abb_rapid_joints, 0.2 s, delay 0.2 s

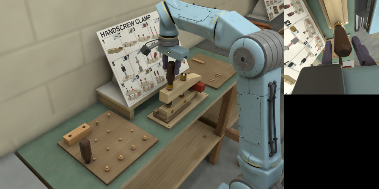R joints 14 10 -2 84 -32 103 47, 481 -117 223, 0 0 -100, -100 9 0, 43. Torso joints 299. Base. Camera 16 562 665, 53 -63 -57, -76 -65 0
MoveAbsJ [14.0,10.4,-1.8,84.3,-31.9,103.3,47.0], vmax, fine, tool0;
g_MoveTo 43.0;
Set_torso [299.4];
Set_base [0.0,0.0,0.0];

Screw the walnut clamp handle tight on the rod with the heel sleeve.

MoveAbsJ [16.5,8.7,3.3,86.4,-32.5,102.5,1.4], vmax, fine, tool0;
